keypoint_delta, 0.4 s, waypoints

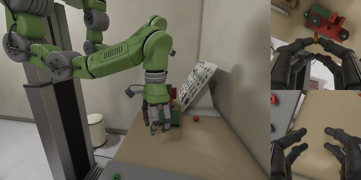R 52 234 365, -1 100 0, -24 0 97, 33, tips 18 -25 147, 18 25 146, -18 25 147, -18 -25 147. L 113 140 628, 5 100 -2, 16 -3 -99, 6, tips 18 10 147, 18 -12 146, -18 -8 145, -18 6 145. Base. Camera 345, -2 28 96, 100 6 0

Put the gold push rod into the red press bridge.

R500500499501500497499500505t500500500i500500500m500500500r500499500 L506509467487502512490500500t500496498i500506498m500502500r500498500 B500500500
